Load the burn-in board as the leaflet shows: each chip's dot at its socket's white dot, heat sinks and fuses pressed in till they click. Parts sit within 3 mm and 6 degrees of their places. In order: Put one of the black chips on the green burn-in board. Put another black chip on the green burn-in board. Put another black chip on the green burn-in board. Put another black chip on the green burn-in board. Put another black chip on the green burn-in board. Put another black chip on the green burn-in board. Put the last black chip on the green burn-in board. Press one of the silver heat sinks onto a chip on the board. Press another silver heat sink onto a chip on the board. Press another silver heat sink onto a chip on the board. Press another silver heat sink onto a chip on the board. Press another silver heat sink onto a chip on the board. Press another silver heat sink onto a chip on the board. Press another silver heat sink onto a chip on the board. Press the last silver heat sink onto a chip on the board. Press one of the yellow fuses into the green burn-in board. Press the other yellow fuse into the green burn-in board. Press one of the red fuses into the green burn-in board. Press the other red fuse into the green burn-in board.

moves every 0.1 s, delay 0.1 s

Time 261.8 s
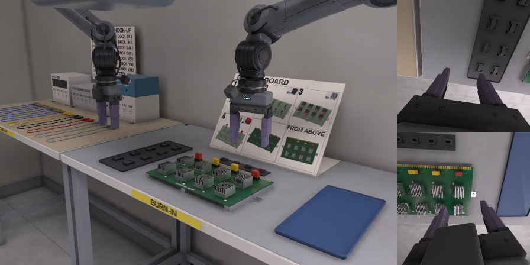C516 R534569467501600500588499453072e586475422 L426577541500600500574500433060e368461553

R490487480500493501500e504484500
R493492486499496500500
R496495492
hold
hold
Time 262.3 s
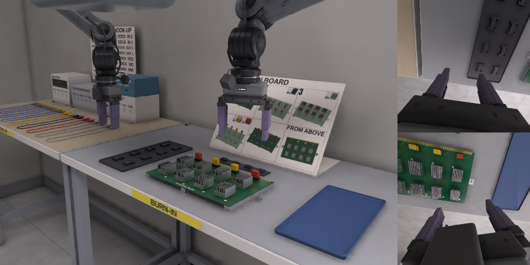C516 R529563458501600500593500462094e588467423 L426577541500600500574500433060e368461553

R500500500
hold
hold
hold
hold
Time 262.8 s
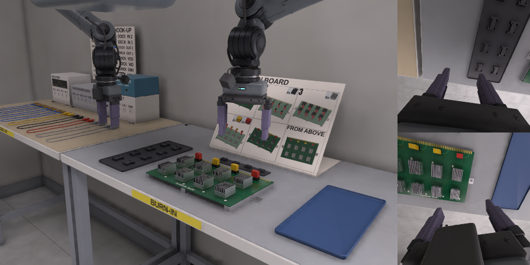C516 R529562457501600500593499462094e588467423 L426577541500600500574500433060e368461553

hold
hold
hold
hold
hold
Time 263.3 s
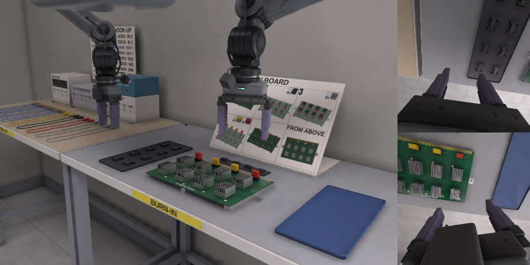C516 R529562457501600500593499462094e588467423 L426577541500600500574500433060e368461553

done
